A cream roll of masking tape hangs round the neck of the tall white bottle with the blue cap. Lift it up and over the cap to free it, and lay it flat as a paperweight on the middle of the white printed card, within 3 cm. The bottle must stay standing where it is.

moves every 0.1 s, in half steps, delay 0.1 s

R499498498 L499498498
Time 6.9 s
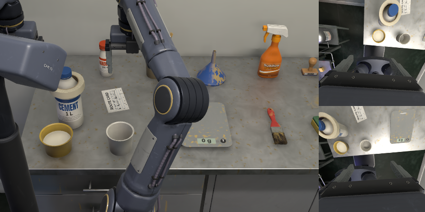C541 R487681485500600500600500503110e515646416 L414675477500600500600500503110e375643414

R486506502502496501500
R463520508505490503500
R442532516509482504500
R431538522514474504500
R428540525516468506500 L499500496
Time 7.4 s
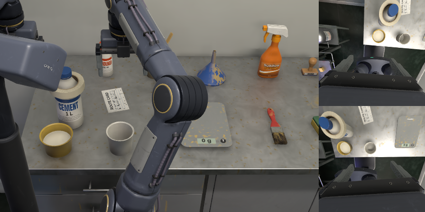C541 R476687489497600506599502516110e514647418 L414675477500600500600500503110e375643414

R430540524519466507500
R436538524519466507500
R436538524519466507500
R437538528517466508500
R436540531517466508500
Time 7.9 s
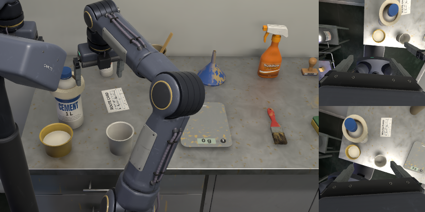C541 R460697496488598518590502543110e513647421 L414675477500600500600500503110e375643414

R433544536517468508500
R430550541516472506500
R441548540512480505500
R457540533
R477524521
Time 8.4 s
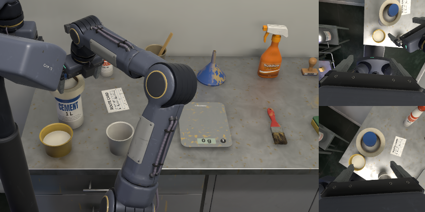C541 R443711507478594526577500564110e509650434 L414675477500600500600500503110e375643414

hold
hold
hold
hold
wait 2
R499498496
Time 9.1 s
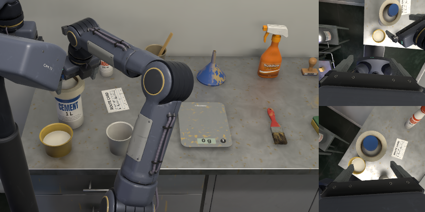C541 R442712508478594526577500564110e508651436 L414675477500600500600500503110e374643414

hold
hold
R499502498
R497520505
R491540513
R485550521
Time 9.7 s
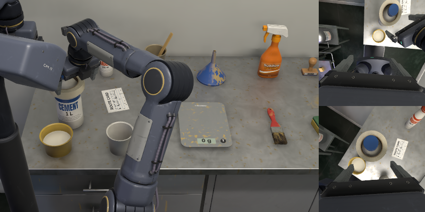C541 R441713508478594526577500564110e508651436 L414675477500600500600500503110e375643414

R480546524
R478532525
R479516523502498499500
R484504517
R489500512
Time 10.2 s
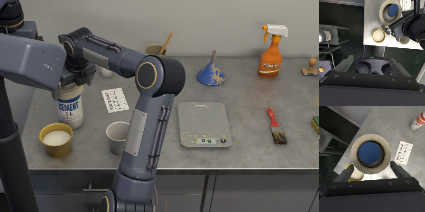C541 R436724515478594526577500564110e504654445 L414675477500600500600500503110e375643414

hold
R498500501
hold
R499498498500500500496
hold
hold
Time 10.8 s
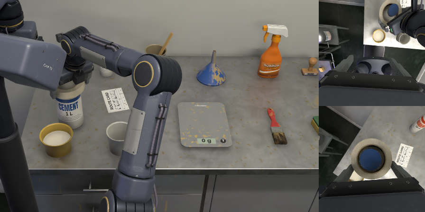C541 R435724517478594526576500565110e503655447 L414675477500600500600500503110e374643414

hold
R499498498500500500496
hold
hold
hold
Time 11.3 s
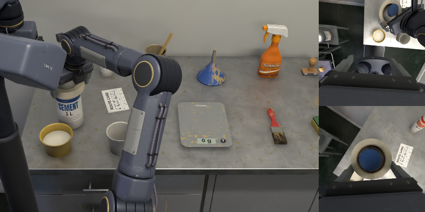C541 R435724517478594526576500564106e502655447 L414675477500600500600500503110e374643414

R499498498500500500506
hold
hold
R499482496
R499460496
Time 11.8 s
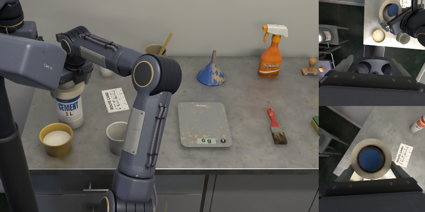C541 R435724517478594526576500564105e502655447 L414675477500600500600500503110e374643414

R501432498
R499414498
R499414498e497498497
R499430498500502500500
R502460499
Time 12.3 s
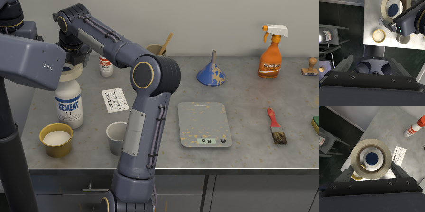C541 R435705517478594526577500564105e502654445 L414675477500600500600500503110e374643414

hold
hold
hold
hold
R516496514500502500500
R537492533500508500500
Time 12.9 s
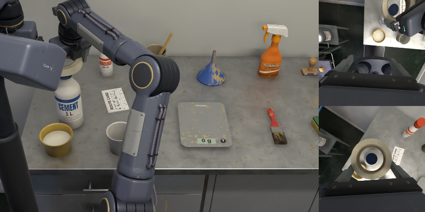C541 R435702517478594526577500564105e501654445 L414675477500600500600500503110e375643414

R556496551500514500500
R568502562502518499500
R572518565502522499500
R570534563502526501500
R560556556501528502500
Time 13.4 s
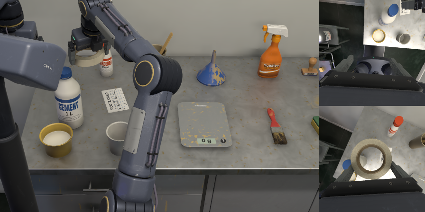C541 R452704533483594529586500551105e503657449 L414675477500600500600500503110e374643414

R551572548500530500500
R541586536502530499500
R532592526502528499500
R524598518502526499500
R518600513500524500500
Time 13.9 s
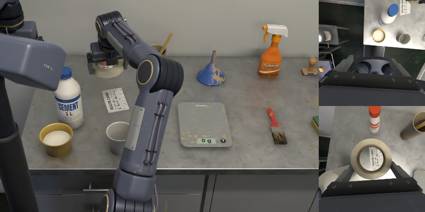C541 R464729545492594534597500524105e504662456 L414675477500600500600500503110e374643414

R512596507500518500500e499524527
R507594504500512500500
R504580501
R502570499502502499500
R502556499
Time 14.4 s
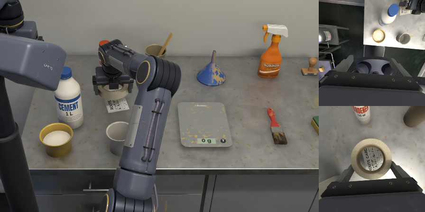C541 R466751546495594534599500514105e504667461 L414675477500600500600500503110e374643414

R499546498500500500500
R499532498
R499520498
R499508498
hold
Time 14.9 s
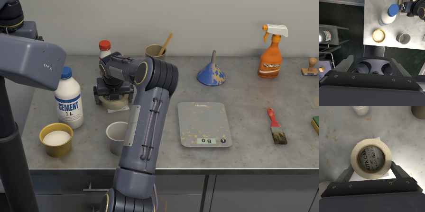C541 R466761547495594534599500514105e503671465 L414675477500600500600500503110e374643414

hold
hold
R501500498500500500514
hold
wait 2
R500492492
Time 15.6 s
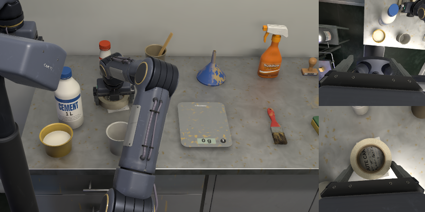C541 R467762546495594534599500514110e503671465 L414675477500600500600500503110e374643414

R501482481
R504462470
R505440459
R504422457
R505412459
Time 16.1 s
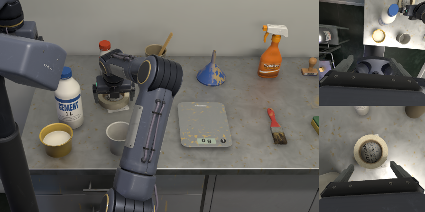C541 R467752540495594535599500514110e505665459 L414675477500600500600500503110e374643414

R505418465
R502436472
R501456483
R500480492
hold
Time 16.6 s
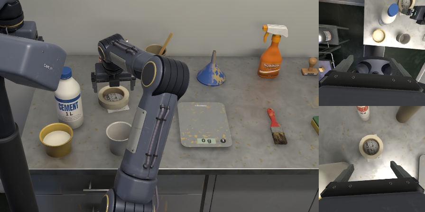C541 R468735533495594535599500514110e507657447 L414675477500600500600500503110e375643414

hold
hold
hold
hold
hold
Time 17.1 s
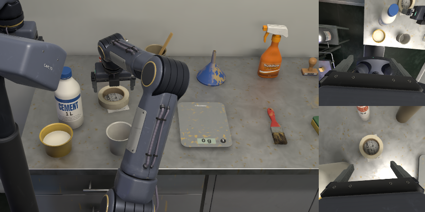C541 R468735533495594534599500514110e507657447 L414675477500600500600500503110e374643414

hold
hold
hold
hold
hold
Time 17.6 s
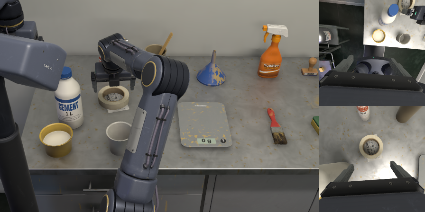C541 R468735533495594534599500514110e507657447 L414675477500600500600500503110e374643414

done
